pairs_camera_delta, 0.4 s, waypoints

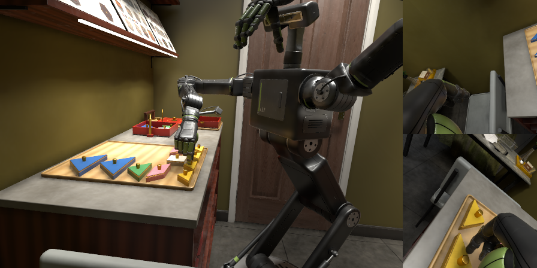R -40 91 925, -4 98 22, -14 21 -97, 13, tips 15 27 124, 15 67 125, 6 43 74, -10 40 66, -21 40 59. L 138 -208 601, -4 98 22, 93 -4 38, 96, tips 15 12 123, 21 -106 124, 4 -106 125, -13 -107 122, -28 -104 102. Base. Camera 1196, 4 -98 -22

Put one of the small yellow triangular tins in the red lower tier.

R: position x=+0 y=+4 z=+1 grip=-1 thumb thumb_x=+0 thumb_y=+0 thumb_z=+0 index index_x=+0 index_y=+0 index_z=+0 middle middle_x=+0 middle_y=+0 middle_z=+0 ring ring_x=+0 ring_y=+0 ring_z=+0 little little_x=+0 little_y=+0 little_z=+0 | L: position x=+0 y=+0 z=+0 rotation rx=-0.1 ry=+0.0 rz=+0.0 | base forward=+0 left=+0 turn_left=+0.0
